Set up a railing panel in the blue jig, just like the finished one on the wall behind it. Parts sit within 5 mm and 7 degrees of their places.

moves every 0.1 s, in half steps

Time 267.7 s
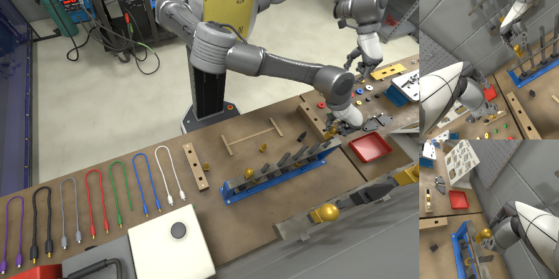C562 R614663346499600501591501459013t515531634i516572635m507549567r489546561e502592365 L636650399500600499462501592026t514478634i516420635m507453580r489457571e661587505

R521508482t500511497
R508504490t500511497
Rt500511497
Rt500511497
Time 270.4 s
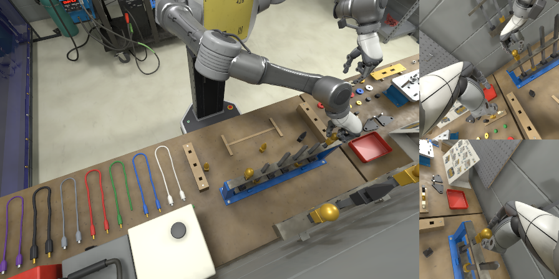C562 R617670344501600500591499459013t515531634i517572635m507549567r489546561e506598365 L636650399500600499462501592026t514478634i516420635m507453580r489457571e660587505

R496508501t499511497
R496510503t499511497
R496510503t499511497
Rt499511497
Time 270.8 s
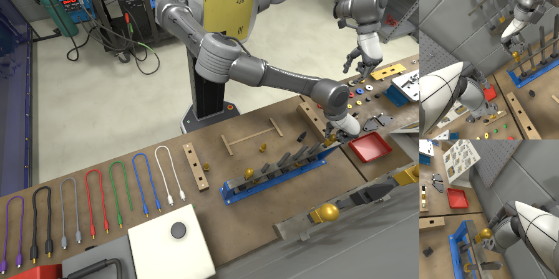C562 R617673344502600500591499459013t515531634i517572635m507549567r489546561e506600364 L636650399500600499462501592026t514478634i516420635m507453580r489457571e660587505

R496500501t499511497
Rt499511497
Rt499511497
Rt499510498i501489498r500501500
Rt500504499i501495499
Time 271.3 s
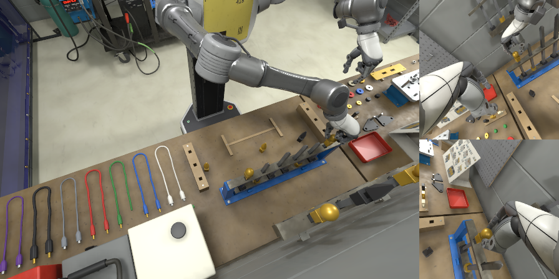C562 R617673344502600500591498459014t515530634i517572635m507549567r489547560e506600364 L636650399500600499462501592026t514478634i516420635m507453580r489457571e660587505

Rt500499500i500501500r500499500
Rr500499500
Ri500501500
Rt500499500i500501500
Rt500498500i500502500
Rt499496500i500504500
Rt499495500i500503500m500499502r500500502
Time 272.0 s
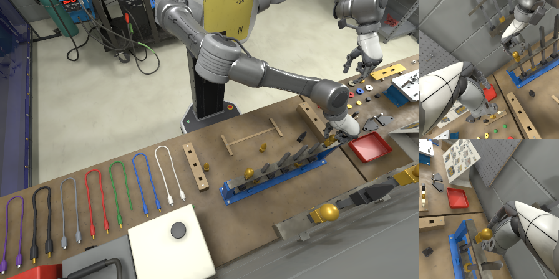C562 R617673344502600500591499459020t515527634i517577635m507549568r489546561e506600364 L636650399500600499462501592026t514478634i516420635m507453580r489457571e660587505

Rm500499506r500499506
Rm500499506r500497507
Rm500500507r500498507
Rt500499500i499500500m500500506r500499505
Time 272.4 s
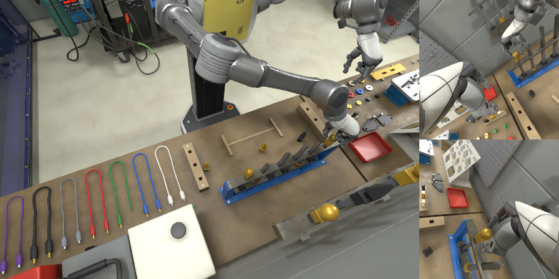C562 R617673344502600500591498459022t514524634i517578635m507547575r489543569e506600364 L636650399500600499462501592026t514478634i516420635m507453580r489457571e660587505

R496482503m500500506
R496460503m500500502
R494446503m500500502r500500501
R492444501500502500500t500499500i500501500e499468508
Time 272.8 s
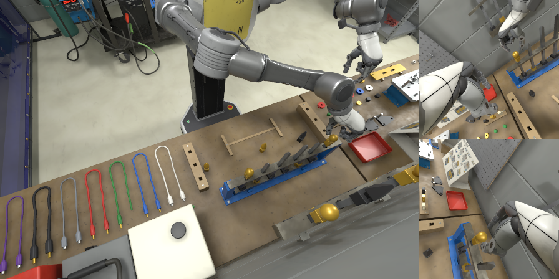C562 R616665344502600500591498459023t514523634i516578635m507547579r489543571e505596365 L636650399500600499462501592026t514478634i516420635m507453580r489457571e660587505

R477448494500506500500e486466502
R457452485502510500500e466468494
R433456475504514499500e445470485
R411464467506520497500e424472481
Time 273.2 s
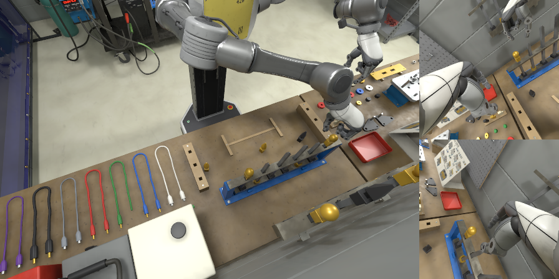C562 R606655340503600501587498451024t514523634i516579636m507547580r489543571e496588363 L636650399500600499462501592026t514478634i516420635m507453580r489457571e661587505

R400472462506524497500e416476482
R396480461506526497500e414482484
R396486463508526497500e414488486
R394492462508528497500e413490491
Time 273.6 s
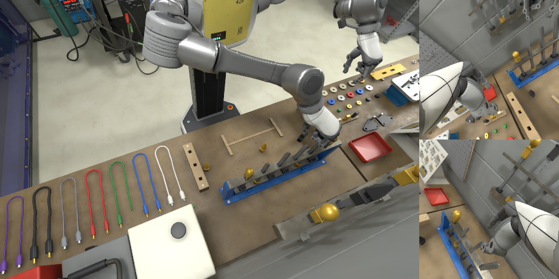C562 R584651332507600504576498435024t514523634i516579636m507547580r489543571e476583360 L636650399500600499462501592026t514478634i516420635m507453580r489457571e660587506

R394496462506528497500
R392498462506528497500
R392502464506528497500
R392504464505528495500e417506504
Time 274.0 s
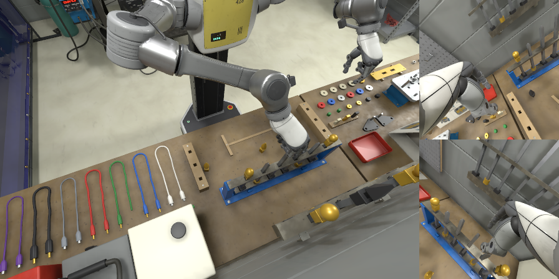C562 R561651324511599506560498420024t514523634i516579636m507547580r489543571e455583359 L636650399500600499462501592026t514478634i516420635m507453580r489457571e660587506

R393506466505530495500e419504510
R393510466505530495500e421510512
R393512468505530495500e421514514
R393514470505530493500e424516517
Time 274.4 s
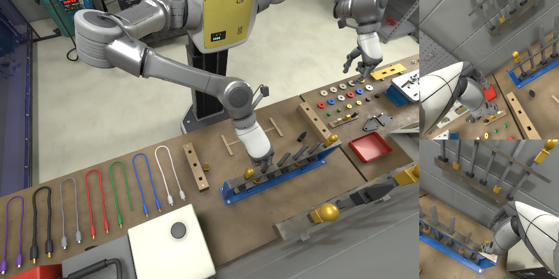C562 R538653316518598506540499408024t514523634i516579636m507547580r489543571e436585363 L636650399500600499462501592026t514478634i516420635m507453580r489457571e660587506

R394518472503532493500e425516521
R394520472503532493500
R394522472503532493500
R394526476503534493500
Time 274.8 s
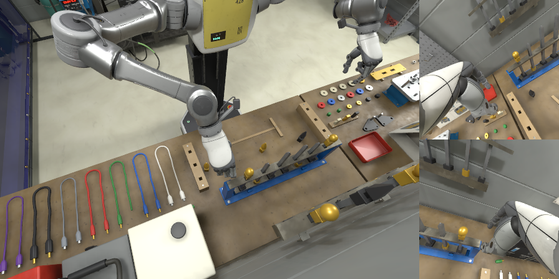C562 R515658310525597503516499401024t514523634i516579636m507547580r489543571e419589368 L636650399500600499462501592026t514478634i516420635m507453580r489457571e660587506

R397528477501534492500e442518528
R397530477501534492500
R399532477501534492500
R399536477501536492500
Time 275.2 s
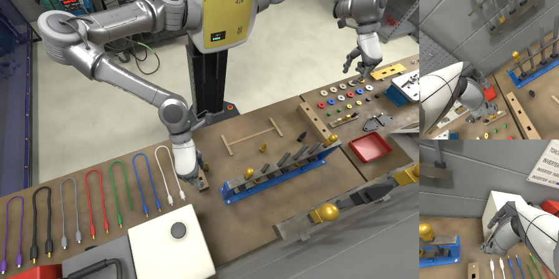C562 R493665304531595496490499401024t514523634i516579636m507547580r489543571e406593375 L636650399500600499462501592026t514478634i516420635m507453580r489457571e660587506

R398536475499536492500
R400536475497534492500
R403538476497534492500e471514521
R404540476497534492500
